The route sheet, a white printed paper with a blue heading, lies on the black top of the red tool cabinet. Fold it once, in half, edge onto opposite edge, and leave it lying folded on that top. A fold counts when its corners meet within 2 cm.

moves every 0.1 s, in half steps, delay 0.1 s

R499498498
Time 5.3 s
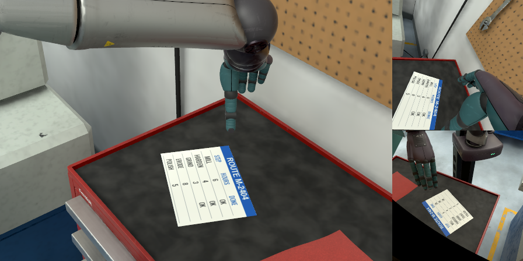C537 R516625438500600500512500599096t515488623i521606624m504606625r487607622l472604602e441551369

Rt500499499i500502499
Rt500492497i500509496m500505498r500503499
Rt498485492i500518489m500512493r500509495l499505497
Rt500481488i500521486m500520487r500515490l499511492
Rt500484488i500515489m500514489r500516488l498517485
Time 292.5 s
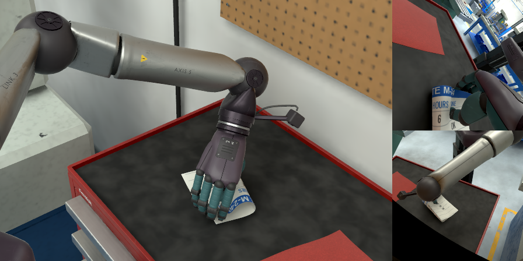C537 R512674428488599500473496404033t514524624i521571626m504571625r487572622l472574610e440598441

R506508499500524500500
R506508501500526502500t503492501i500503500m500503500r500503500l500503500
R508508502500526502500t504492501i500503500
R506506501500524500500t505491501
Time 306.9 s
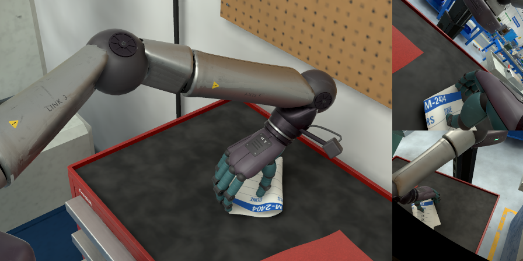C537 R523674433491599506413495451058t515511624i521586625m504581625r488579622l473581609e469598427

R500502502496502499500t500504500i500496500
R500502502496502499500m500499500r500498500l500499500
R500502502496502499500t500503500i500498500m500498500l500498500
R500502502496502499500t500503500i500498500m500498500r500498500
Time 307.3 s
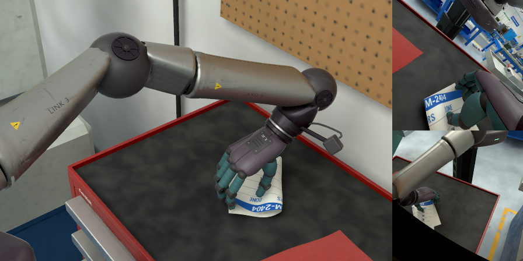C537 R524674434491600503413493452051t515514624i521581625m504580625r488576622l473579609e470600427

R500502502496502499500t500503500i500498500m500498500l500498500
R500502502494502499500t500503500i500498500m500498500r500498500l500498500
Ri500498500m500498500e510500494
R500502500496502499500t500503500m500498500r500498500l500498500
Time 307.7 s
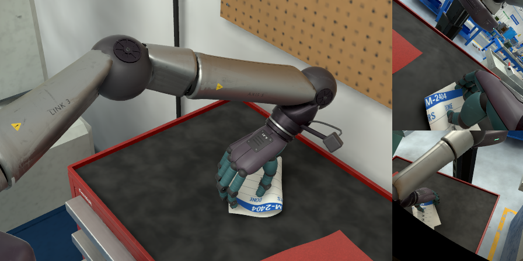C537 R524674434492600500412493453046t515517624i521579625m504577625r488574622l473576609e470601426

R500502500496502499500i500498500r500498500
R500502502494502499500m500498500l500498500
R500502500t500502500i500498500r500498500e510504494
R498502500496502501500t500502500i500498500l500498500e513500491
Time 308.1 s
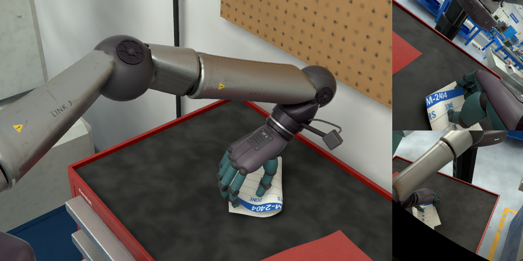C537 R525674435493600498412493454042t515519624i521577625m504575625r488572622l473574609e471600426

Rt500502500m500499500e506500493
Rt500502500i500498500m500498500r500499500l500498500
Rt500502500r500499500
Rt500502500r500498500
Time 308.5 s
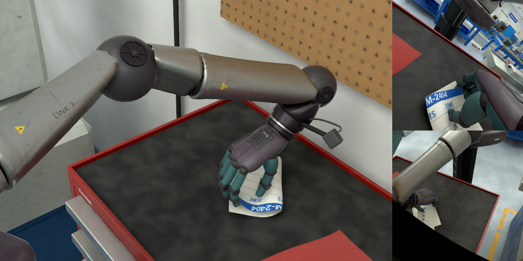C537 R525674435493600497411492455038t515521624i521574625m504573625r488570622l473572609e472600425

Rt500503500i500499500m500499500l500499500
Ri500498500
Rm500499500r500499500l500498500
Rm500499500r500498500
R499502498500500500500t500501500
R497502497500502500500l500499500
R497502495502504499500
R495504495505504495500
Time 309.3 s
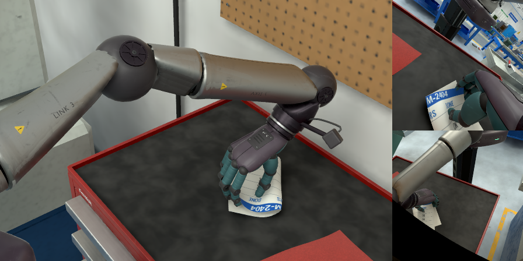C537 R525674435493600497411492455035t515522624i521572625m504571625r488569622l472569609e472600425

R495504495509502490500t500501500
R495506495507500487500
R495504497507500489500t500501500
R495504495504496493500
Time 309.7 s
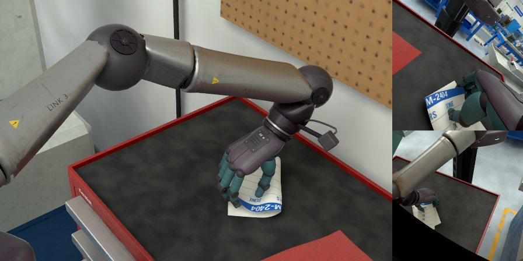C537 R525674434499600501410499456035t515521624i521572625m504571625r488569622l472569609e469596427

R495502495503494497500t500501500
R494502492500486498500
R491502487500478500500
R487502485500468500500m500499500
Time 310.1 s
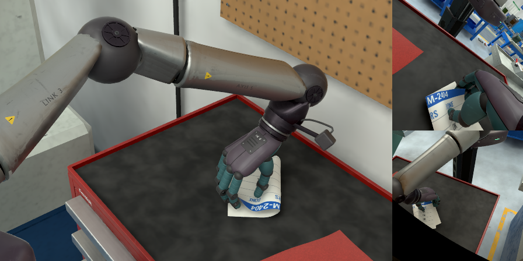C537 R524674434501600503413502451035t515521624i520571625m504571625r488568622l472569609e466594428

R484502482500460500500
R482502481500456500500
R482502479498454500500r500498500l500499500
R482502479498454500500
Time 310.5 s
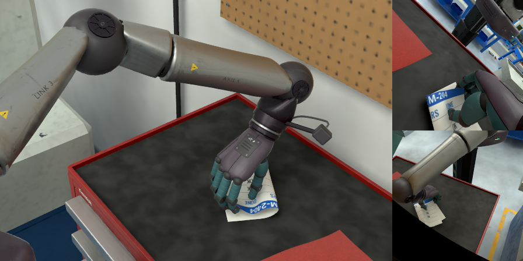C537 R522674431500600503426502433034t515521624i521570625m504570625r488568622l472569609e461592431

R482502479498454500500
R482502479500456500500
R482502481500458500500
R485502484500464500500e457494516
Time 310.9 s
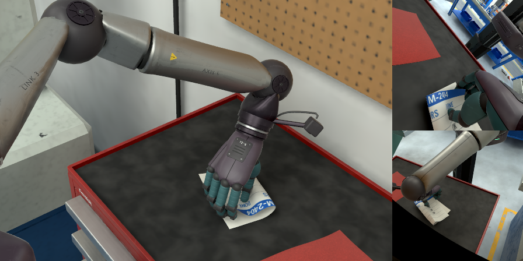C537 R519674428499600503447502415034t515521624i521570625m504570625r488567622l472568609e453590435

R489502487500472500500
R492502490500480500500
R494502492500488500500
hold
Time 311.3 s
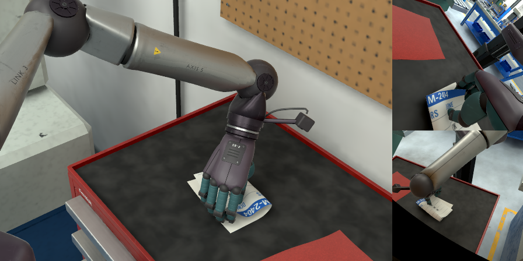C537 R518674427499600503460502408034t515521624i521570625m504570625r488567622l472568609e447588437

hold
hold
R500502498501508502500
R505502497503516505500t500501500i500503501m500501500r500502500l500502500
R507504498504520507500t500499500i500504501m500503500r500506500l500506500
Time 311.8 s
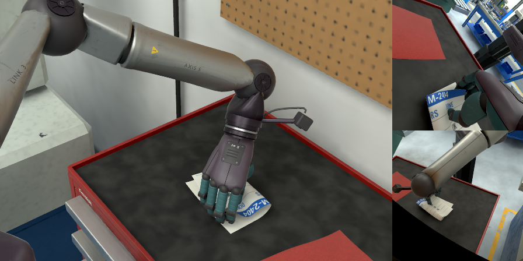C537 R517674426499600503463502407034t515521624i521570625m504570625r488567622l472568609e446588437

R509504498504524507500t500498500i500505500m500504500r500508500l500509500
R508504500504526509500
R511504498504530509500t500495500i501508501m500504500r500506500l500506500
R509504498504530507500i501508501
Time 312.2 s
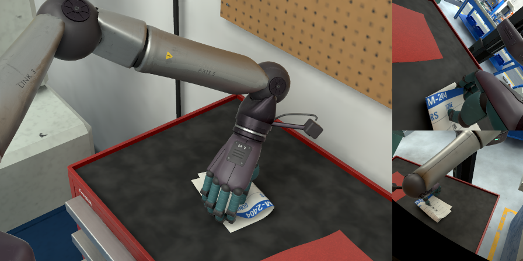C537 R519674427495600505450502413038t515520624i521572624m504574625r487574622l472576609e452589435

R509504498503526503500t500493500i501510501m500505500r500505500l500504500
R506504499502522500500t500494500i501511501
R506504499500518500500t500492500i501514501m500505500r500504500l500504500
R506504499500514500500t501493500i501514500
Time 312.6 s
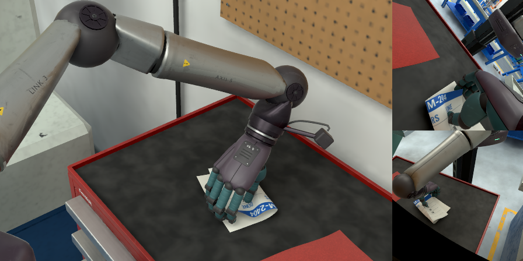C537 R520674427493599508437501422048t515514624i521576625m504579625r487580622l472581609e459590432

R506506499502512500500i500513500
R504506499502508500500
R500504500
Rt500503500i500501500r500496500l500496500
